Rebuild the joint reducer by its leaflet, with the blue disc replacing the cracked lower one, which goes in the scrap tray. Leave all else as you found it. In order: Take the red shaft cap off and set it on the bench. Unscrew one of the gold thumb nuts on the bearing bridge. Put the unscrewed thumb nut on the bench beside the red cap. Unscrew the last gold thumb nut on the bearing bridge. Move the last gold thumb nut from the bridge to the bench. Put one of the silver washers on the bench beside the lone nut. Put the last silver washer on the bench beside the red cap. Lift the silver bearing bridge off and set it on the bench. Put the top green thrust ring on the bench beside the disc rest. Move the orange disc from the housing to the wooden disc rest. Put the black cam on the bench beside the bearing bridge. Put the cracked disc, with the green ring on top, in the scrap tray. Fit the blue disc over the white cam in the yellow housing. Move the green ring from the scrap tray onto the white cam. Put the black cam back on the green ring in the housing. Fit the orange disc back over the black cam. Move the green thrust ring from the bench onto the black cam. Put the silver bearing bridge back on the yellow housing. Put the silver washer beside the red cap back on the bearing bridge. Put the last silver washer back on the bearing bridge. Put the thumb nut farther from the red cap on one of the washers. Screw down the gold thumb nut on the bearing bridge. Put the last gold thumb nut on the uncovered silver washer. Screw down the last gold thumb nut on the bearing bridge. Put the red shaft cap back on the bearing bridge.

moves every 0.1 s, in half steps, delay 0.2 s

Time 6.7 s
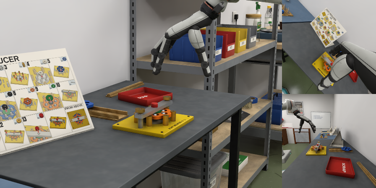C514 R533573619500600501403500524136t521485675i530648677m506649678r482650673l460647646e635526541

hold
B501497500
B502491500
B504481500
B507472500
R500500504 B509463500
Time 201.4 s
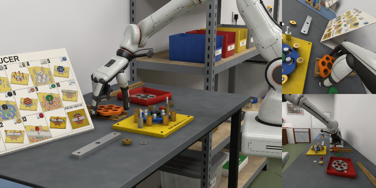C514 R472619672500600500419500441079t521498677i521635678m509561605r486557593l470555585e582505669

Rt500504500i500496500
Rt500504500i500496500
Rt500504500i500496500
Rt500505500i500495500
Rt500520501i501481501m500500497r500500497l500501497
Rt501534499i502466499m500500495r500500496l501500496
Rt502539498i503462498r500500496l501501496
Rt502540497i503461497m500500495r500500496l501501496
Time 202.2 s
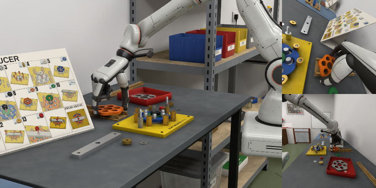C514 R472619672500600500419500441069t522504677i521628678m509562604r486557593l470555584e582505669

Rm500500496r500500496l501501496
Rm500500496r500501496l500501497
Rm500500496r500501496l500501497
Rm500500496r499501496l500501497
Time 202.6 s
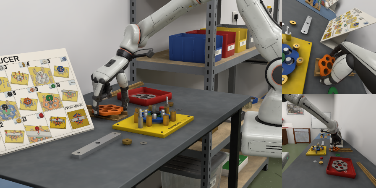C514 R472619672500600500419500441068t521505677i522627678m509562597r486557587l470557578e582505669

R502496500m500500496r499501496l500501497
R502478500m500501497l500501497
R506458498500502500500m500501497r500502498l500501498
R523452488500510500500
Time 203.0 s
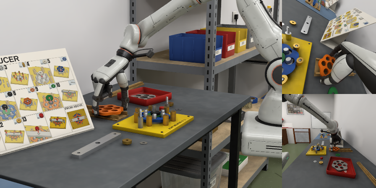C514 R472619672500600500419500441068t521505677i522627678m509562592r486558582l469558574e582505669

R540454475500522500500i502461497m500502499r500502499
R554462466502530500500
R559470464502532500500
R563474461502532500500
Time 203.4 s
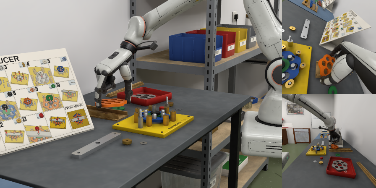C514 R476610669500600500415500448069t521505677i522627678m509563589r486560580l469559572e591500665

R561474463502532500500
R558476466502532500500
R554480468502530498500
R550482470502528498500
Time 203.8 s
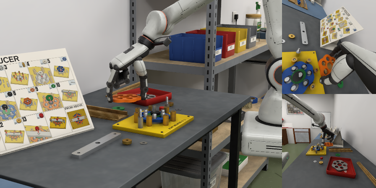C514 R489604661499600501404499471069t521505677i522627678m509564589r486561580l469559572e610494658

R550482470502526498500
R548482470500524498500
R548482470502524498500
R548484472502526498500t503540497
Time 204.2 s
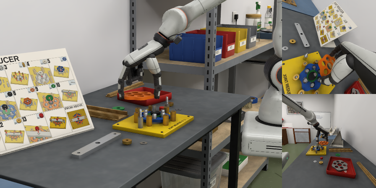C514 R500601654499600501400499493069t521505677i522627678m509564589r486561580l469559572e626493655

R544486475502524498500
R540490477502522498500
R527504484502516498500
R513522491
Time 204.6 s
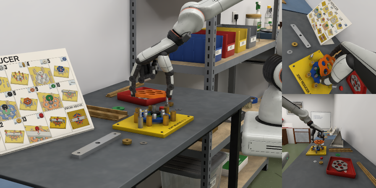C514 R510597648499600501401499512069t522505677i522627678m509564589r486561580l469559572e639494657

R504528498500502496500
hold
hold
R502498502
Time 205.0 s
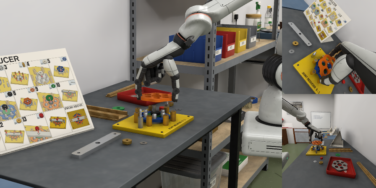C514 R514601645500600501402500520069t522505677i522627678m509564589r486561580l469559572e640494658

hold
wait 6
R498498502
hold
hold
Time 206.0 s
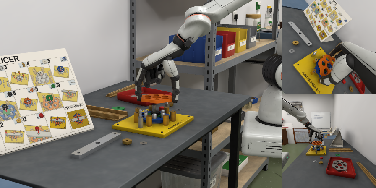C514 R514601645501600501402500520069t522505677i522627678m509564589r486561580l469559572e640494658

hold
R498510500506498502500
R494520500508498501500
R494528500506498502500
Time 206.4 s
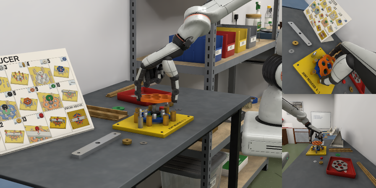C514 R513601645501600501402500520069t522505677i522627678m509564589r486561580l469559572e639494658

R498528500
R500528502
R500524502
R502514502
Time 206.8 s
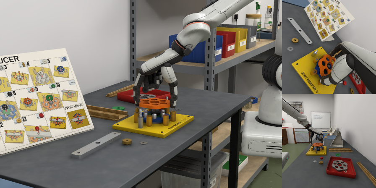C514 R512607645500600506402499518069t522505677i522627678m509564589r486561580l469559572e635493657

hold
hold
hold
hold
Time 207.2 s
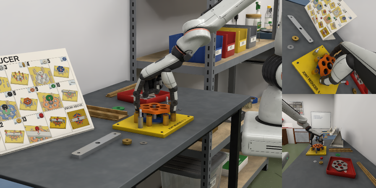C514 R512610645500600506402499518069t522505677i522627678m509564589r486561580l469559572e633493657

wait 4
R500500502
R502502502
R502502500498500500500
R502502500498498500500
R502504502498498500500
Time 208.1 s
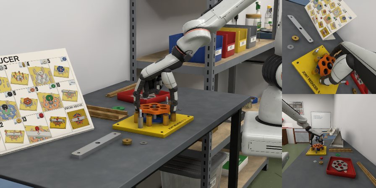C514 R512611645500600506402499518069t522505677i522627678m509564589r486561580l469559572e633493657

R502506502
R502508500
R502508500
R500498502
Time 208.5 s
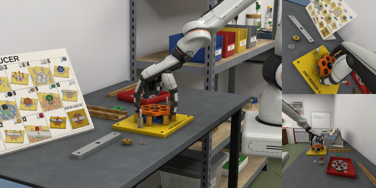C514 R512612645499600504402499517069t522505677i522627678m509564589r486561580l469559572e633493657

hold
hold
R502500500
hold
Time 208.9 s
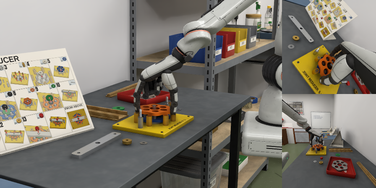C514 R512612645499600504402498517069t522505677i522627678m509564589r486561580l469559572e633493657

hold
R506500500
R508502501
hold
R500500506
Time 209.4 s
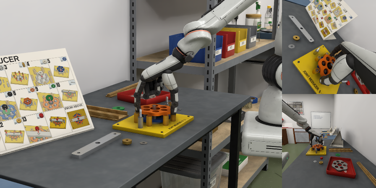C514 R513612645499600504402499517069t522505677i522627678m509564589r486561580l469559572e633493657

R498500506
R496500506
R496498504t499540497
R494498502
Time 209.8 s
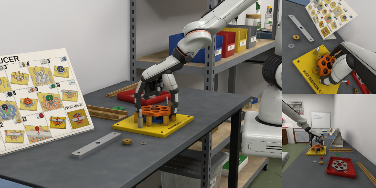C514 R513612646499600504402499517069t524505677i522627678m509564589r486561580l469559572e633493657

R494498500
R494498498
R496500496
R498498496
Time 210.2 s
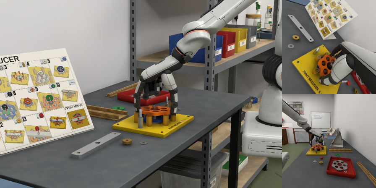C514 R512612646500600504402499518070t524504677i522626679m509564589r486561580l469559572e632493657

R500498496
R502498498
R504498498
R506496500
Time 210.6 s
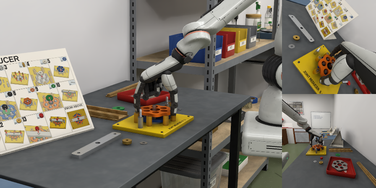C514 R512612645500600504402499518070t521505677i521627678m509564589r486561580l469559572e632493657

R506498504
R504498506
hold
hold
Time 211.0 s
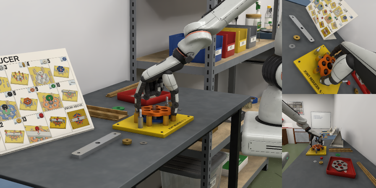C514 R513612645499600504402498517069t521505677i522627678m509564589r486561580l469559572e633493657

hold
R502500502
R498502502
R496504504
R498504502
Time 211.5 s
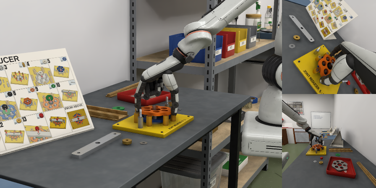C514 R513612645499600504402498517069t521505677i522627679m509564589r486561580l469559572e633493657

R500504502
R500506502
R500508502
R500506502
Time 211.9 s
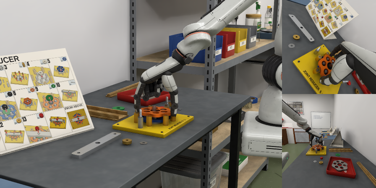C514 R513613645499600504402499517070t522505677i522627679m509564589r486561580l469559572e632493657

R500498502
hold
hold
hold
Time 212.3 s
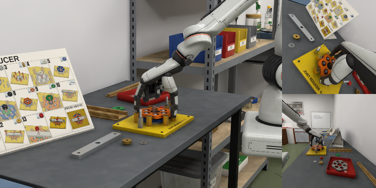C514 R513614645499600504402498517070t522505677i522627679m509564589r486561580l469559572e631493657

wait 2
Rt502538497i502464497
R500500502t501518500i501483500
Rt499500500i500500501
Rt500499500i500501500
Rt500499500i500501500
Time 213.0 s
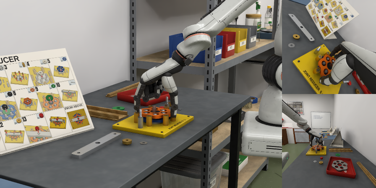C514 R513614645499600504402499517070t522504677i522627679m509564589r486561580l469559572e631493657

Rt500499500i500502500
Rt499498500i500503500
Rt499492500i500509500m500498506r500497504l500499502
Rt499492500m500499508r500497509l501497508
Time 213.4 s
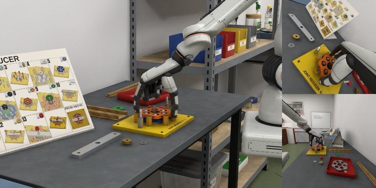C514 R512614645499600504402499517074t522501677i522630679m509564589r486561580l469559572e631493657

Rt500496500m500500508r500497509l501498505
Rm500500508r500499503l501497505
R502498500m500499507r500500503l501498504
Rm500499505r500500503
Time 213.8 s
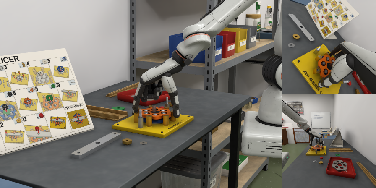C514 R512614645499600504402499517086t521493677i522639679m509563597r486557588l469557578e631493657

R502494502m500499503l501500503
R500488502r500500503
R500480500l500501502
R500474500
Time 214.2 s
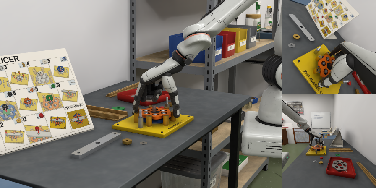C514 R513614645499600504402499517085t522494677i522639679m509562605r486557591l470554583e631493657

R502472502
R502472502
R500478500
hold
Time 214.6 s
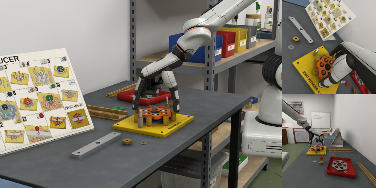C514 R513609645499600504402498517085t522494677i522639679m509562605r486557593l470555585e635493657

hold
hold
hold
hold
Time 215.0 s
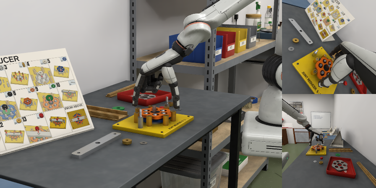C514 R512606645499600504402499517085t522494677i522639679m509562605r486557593l470555585e636493657

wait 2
R502482502t500504500i500496500
R500464504t500510500i500491500
R491464517498506500500t499510499i499491499
R482478531498514500500t499510499i499491499
R471494548500522500500t500511500i500490500
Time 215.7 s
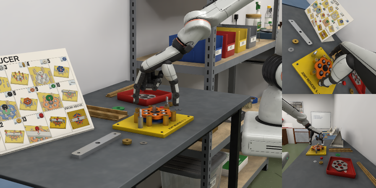C514 R513603645499600504402498517077t522499677i522633679m509562605r486557593l470555585e638493658

R465506563500528500500t500512500i500488500
R459512569500530500500t501511499i500488497
R455514575500532502500t500509495i500489490
R455514575500534502500t500509489i500493490
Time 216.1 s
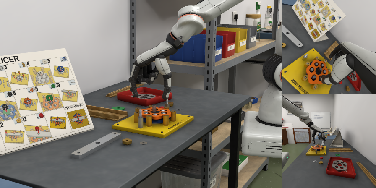C514 R507601655500600503405499532055t521514677i521619678m509562605r486557593l470555585e633493656

R455514575500534502500t500509484i500496491
R455512575502534502500t500504491i501496491
R457514575502534502500t500503493i500499499
R457516575502532502500t501502495i501497493
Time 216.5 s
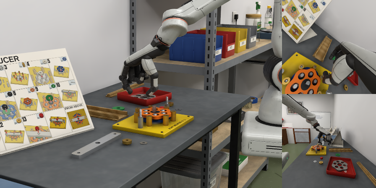C514 R497604671501600501416500554035t522528665i521606667m509562605r486557593l470555585e620493656

R456518577502532502500t501501498i501499497
R455520575502532502500i500500498
R459522569502530502500t500499501
R466522559502526502500
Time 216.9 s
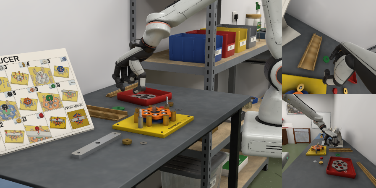C514 R488608688501600500432501573030t523531657i523602659m509562605r486557593l470555585e605495658

R475524544502520502500
R488528525502512502500
R497530510
R500518502
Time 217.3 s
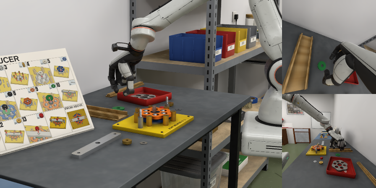C514 R480613700501600499447501585032t523530658i522604660m509562605r486557593l470555585e592499661

hold
hold
hold
R502500500
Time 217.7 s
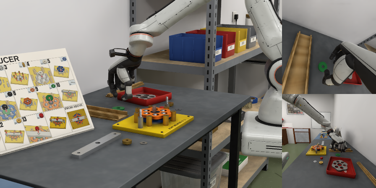C514 R479617702501600500449501586032t523530658i522604660m509562605r486557593l470555585e589501661

hold
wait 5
R504496500
hold
hold
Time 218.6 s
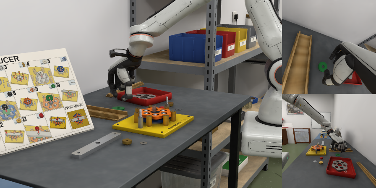C514 R479617702500600500449500586032t523530658i522604660m509562605r486557593l470555585e589501661

hold
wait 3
R498512496
R493526492500500502500
R493536492
